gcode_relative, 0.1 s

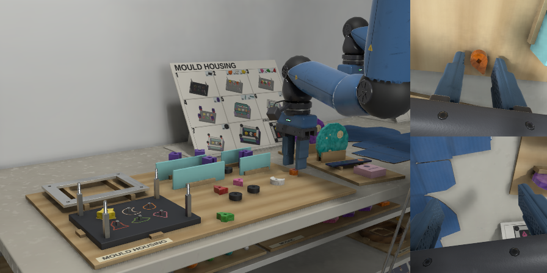R 485 -272 141, 0 0 -100, 0 100 0, 94. L 399 84 40, 0 0 -100, 99 -14 0, 36. Base. Camera -318 960 345, 76 -62 -21, -63 -77 1

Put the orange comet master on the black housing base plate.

T2 G91 G1 X0.0 Y0.1 Z-3.9
